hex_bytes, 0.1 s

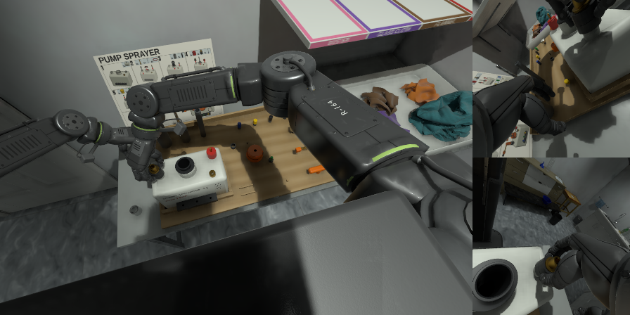R -224 484 221, 3 100 -1, -50 1 -86, 27, tips 12 18 104, 20 57 106, 6 58 105, -9 36 47, -18 35 43. L -319 552 324, 0 100 0, -90 0 -43, 49, tips 12 -8 104, 20 -69 105, 5 -70 105, -8 -34 55, -18 -33 50. Base. Head -15 61. Camera 683, 0 88 48, 100 0 0

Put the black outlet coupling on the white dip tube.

7F58078027EC818A3ADB67FE80F7FF8017F48007F47F6800800800800800800800800800800800800800640800800800800800800800800800800800800800800800800800800800800
